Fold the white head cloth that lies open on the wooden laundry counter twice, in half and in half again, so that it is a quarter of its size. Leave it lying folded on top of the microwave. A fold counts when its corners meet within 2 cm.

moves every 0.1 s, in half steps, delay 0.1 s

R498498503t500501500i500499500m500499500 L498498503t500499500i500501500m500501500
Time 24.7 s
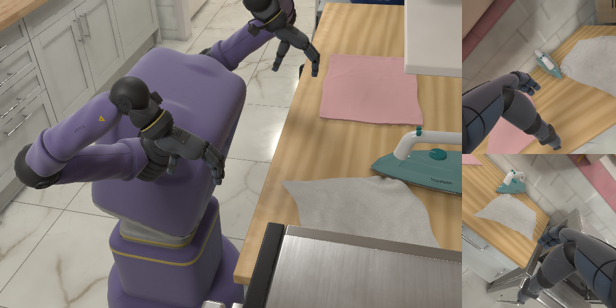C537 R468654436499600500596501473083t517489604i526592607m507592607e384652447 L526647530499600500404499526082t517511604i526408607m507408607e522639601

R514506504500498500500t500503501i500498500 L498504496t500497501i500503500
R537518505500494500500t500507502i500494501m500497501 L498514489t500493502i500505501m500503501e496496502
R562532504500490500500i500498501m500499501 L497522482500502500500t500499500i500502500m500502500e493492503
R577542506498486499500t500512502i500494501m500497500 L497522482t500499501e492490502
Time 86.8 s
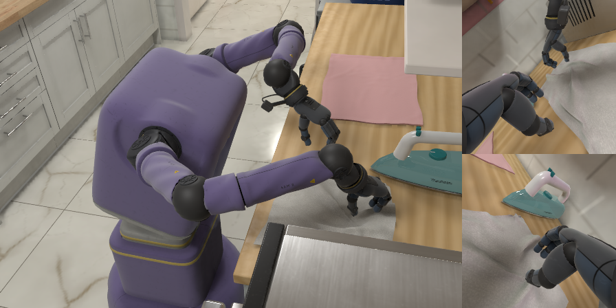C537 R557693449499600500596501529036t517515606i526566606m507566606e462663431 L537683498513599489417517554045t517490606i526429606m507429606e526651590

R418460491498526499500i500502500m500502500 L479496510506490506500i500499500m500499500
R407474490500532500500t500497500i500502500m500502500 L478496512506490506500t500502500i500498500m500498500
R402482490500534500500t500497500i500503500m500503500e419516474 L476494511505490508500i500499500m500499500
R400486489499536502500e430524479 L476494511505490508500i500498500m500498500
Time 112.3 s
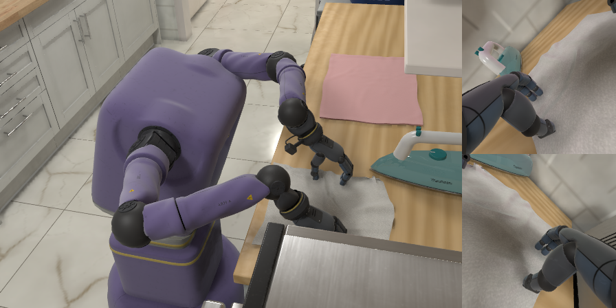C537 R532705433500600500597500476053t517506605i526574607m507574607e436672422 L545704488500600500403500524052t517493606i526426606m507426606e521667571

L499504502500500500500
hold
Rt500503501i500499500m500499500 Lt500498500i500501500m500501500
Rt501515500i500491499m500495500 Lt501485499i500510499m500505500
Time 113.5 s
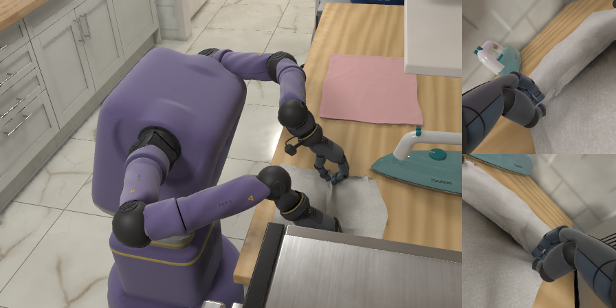C537 R532706433500600500597500476001t518537601i526553603m507553603e436672422 L545705488500600500403500524001t518464602i526447603m507447603e521667571

Rt499494503i500501502 Li500499502m500498502
R499506502m500502502 L499506502t499506502
Li500499501
Rt500493501i500503501m500503501 L498506503t499507502i500497502m500496502
Rt500489501i500506501m500507501 L498504503t499511502i500493501m500493501
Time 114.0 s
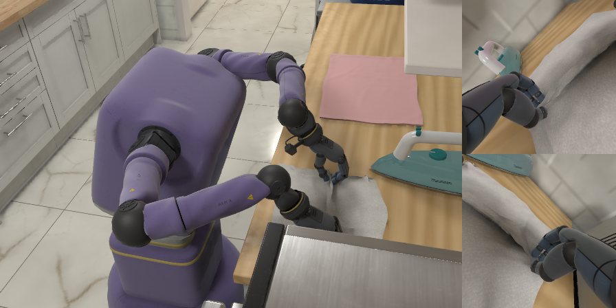C537 R532705433500600500597500476006t517532604i526553605m507553605e436672422 L545704488500600500403501524005t518468603i526447605m507447605e521667571

Rt499487501i500508501m500508501 Lt499513502i500492501m500492501
Rt499488502i500508502m500508502 Lt499512502i500492501m500492501
R496506502t499489502i500507502m500507502 Lt499512501
R496506502t500490502 L497504501t500512501i500496501m500496501
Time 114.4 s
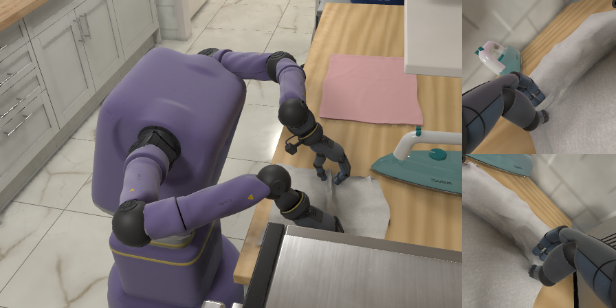C537 R532705433500600500597500476020t517523605i526559606m507559606e436672422 L545704488500600500403500524019t517475605i526440606m507440606e521667571

R497506501i500505501m500505501 Lt500512501
Rt500501500i500499500m500501500 L496504502t500500501i500503500m500503500
Rt501513498i500492498m500495499 L496504502t500496501i500504500m500504500
R496506502t502524493i500484494m500490497 Li500505500m500505500
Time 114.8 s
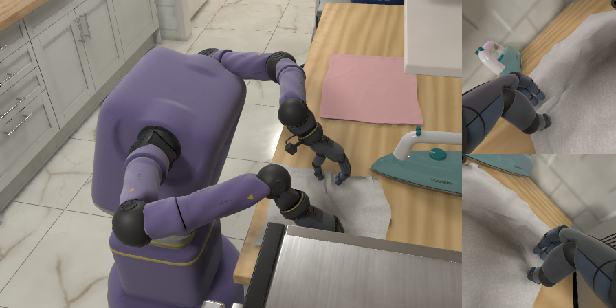C537 R532705433500600500597500476025t517521605i526561607m507561607e436671422 L545704488500600500403500524025t517481606i526440606m507440606e521667571

R499504502t503532487i500479491m500488496 L499504502t501493499i500504499m500502500
Rt503523490i500484493 Lt502481495i500512496m500506498
R499500502t501508497i500491497m500498500 Lt503473490i500517493m500509497
R498500503t500501501i500496500m500501502 L498502503t502480493i500513495m500507498
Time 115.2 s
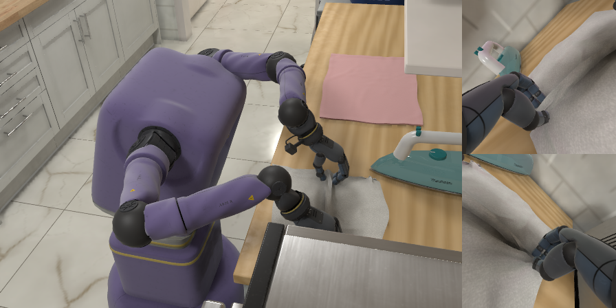C537 R532706433500600500597500476000t518539600i526551603m507551603e436672422 L545704488500600500403500524001t518465602i526449604m507449604e521667570

R498502503t500498502i500498501m500502502 L498498503t501493498i500507498m500502500
Rt499496503i500499501 L498498503t500500501i500503500m500499502
Rt499495503i500500501 L499502502t499503502i500501501m500498502
Rt499495502i500501501m500502502 Lt499504502
R497506501 L499504502t499504502i500500501
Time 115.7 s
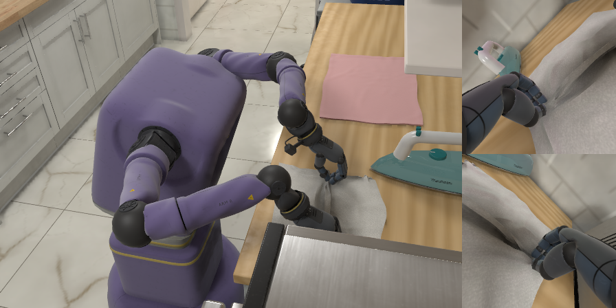C537 R532706433500600500597500476000t517537603i526551605m507551605e436672422 L545704488500600500403500524000t518464603i526451604m507451604e521667571

Rt500495501i500501501 Lt500504502i500499501
Lt500504502
Rt500496501
Rt500496501 Lt499505501i500498501
R496506502t499499502i500498501m500498501 Lt499501502i500502502m500502502
hold
Ri500498501m500498501 Li500502501m500502501
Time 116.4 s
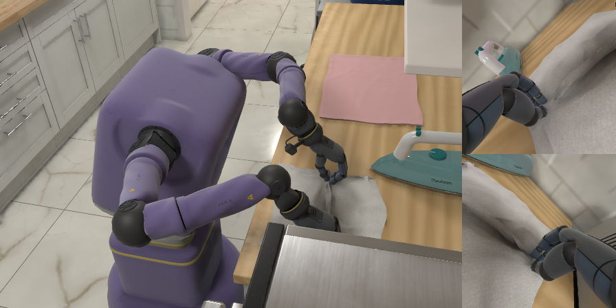C537 R532705433500600500597500476000t517534605i526549606m507549606e436672422 L545704488501600500403501524000t517466605i526452606m507452606e521667570

R499506502t500501501i500497501m500497501 Lt499498500i500504500m500504500
Rt500502501i500496501m500496501 Lt499497500i500505500m500505500
Ri500496500m500496500 Lt499496500i500503500
Rt500505500i500495500m500495500 Lt500501500i500499500m500506500
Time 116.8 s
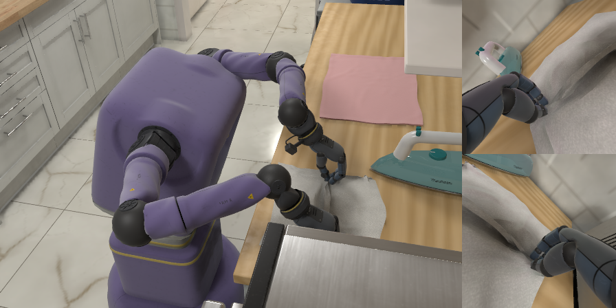C537 R532705433500600500597500476000t517535606i526547607m507547607e436671422 L546704488501600500403501524000t517466606i526454607m507454607e521667570

Ri500494500m500494500 Lt500496499i500504499m500503499
Rt500504499i500496499m500497499 Lt501484493i500512494m500507496
Rt501517493i500489493m500493496 Lt503473486i500518489m500511494
Rt503530486i500481488m500489493 Lt504468482i500521486m500513493
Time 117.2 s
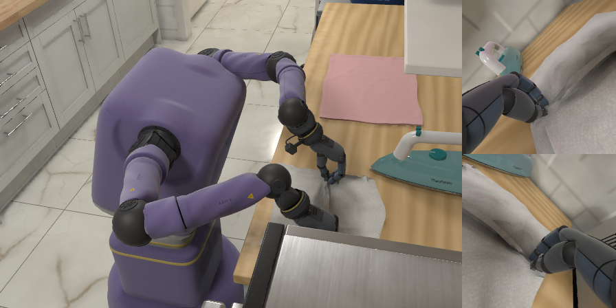C537 R532705433501600500597499476000t517535607i526545607m507545607e436671422 L545704488501600500403501524000t517466606i526455607m507455607e521667570

Rt504535481i500477485m500486492 L498508503
R497504501t504534482i500478486 L498502503t504469483m500512494
R497494501 L498494503
R497484501 L498482503
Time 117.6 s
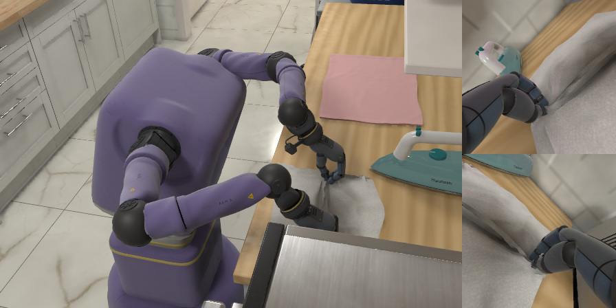C537 R532705433500600500597500476000t517538606i526545607m507545607e436671422 L545704488500600500403500524000t517465606i526455606m507455606e521667571

R496472502 L496472502
R496470502 L496472502
R498478503 L498480503
R500488504m500487493 L500488504
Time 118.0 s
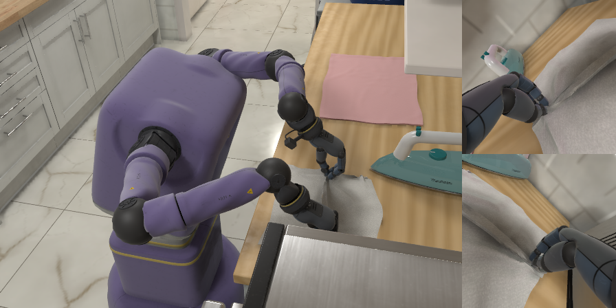C537 R532700433500600500597500475000t517539606i526544607m507544607e436670422 L545699488500600500403500524000t517465605i526455606m507455606e519665570

hold
R499496502
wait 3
Rt503526486i500482488m500490494 Lt503473486i500517489m500509495
Rt501508495i500496495m500502498 Lt501490495i500504496m500498498
Rt500487500i500513499m500510500 Lt500510500i500488500m500486501
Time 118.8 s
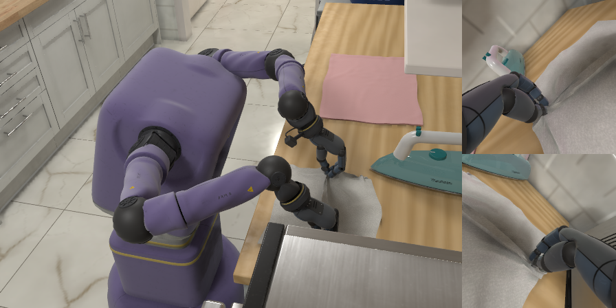C537 R532700433500600500597500476000t517539605i526545607m507545607e436669422 L545698488500600500403500524000t517465605i526455606m507455606e519664570

Rt500483501i500517500m500515501 Lt500518500i500482500m500482500
Rt500479501i500516501m500513501 Lt500521501i500482501m500483501
Rt499485500m500510500 Lt500513500i500491500m500491500
Lt500505500
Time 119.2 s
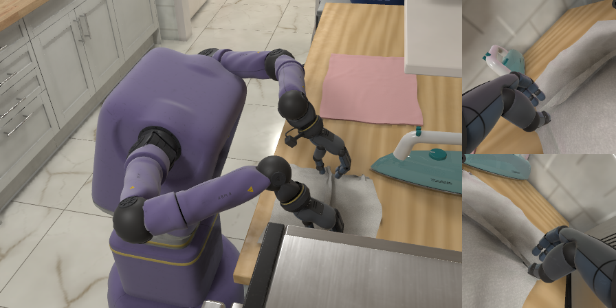C537 R532700433500600500597500476022t517522606i526560607m507560607e436669422 L545699488500600500403500524028t517481606i526437607m507437607e519664570

Rt500497500
Rt500499500 Li500501500m500501500
Lt500499500
R498494503t500490500i500511500m500511500 L498494503t500511500i500489500m500489500
R498490503t500485500i500515500m500515500 L498492503t500514500i500485500m500485500
